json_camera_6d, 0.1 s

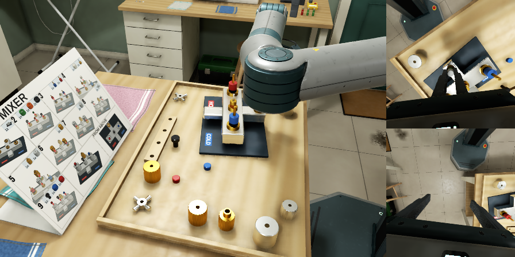R 380 -441 1226, 0 78 62, -42 57 -71, 128. L 202 -85 1031, 0 78 63, -60 50 -62, 20. Base. Camera 687, 0 -78 -63
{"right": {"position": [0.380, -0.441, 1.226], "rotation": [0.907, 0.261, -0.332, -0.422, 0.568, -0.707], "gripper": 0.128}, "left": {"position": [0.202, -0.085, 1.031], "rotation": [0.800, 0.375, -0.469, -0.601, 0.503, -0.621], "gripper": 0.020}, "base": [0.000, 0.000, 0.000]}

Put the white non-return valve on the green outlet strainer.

{"right": {"position": [0.380, -0.441, 1.227], "rotation": [0.907, 0.262, -0.331, -0.422, 0.568, -0.707], "gripper": 0.128}, "left": {"position": [0.202, -0.084, 1.031], "rotation": [0.800, 0.376, -0.468, -0.601, 0.503, -0.621], "gripper": 0.014}, "base": [0.000, 0.000, 0.000]}
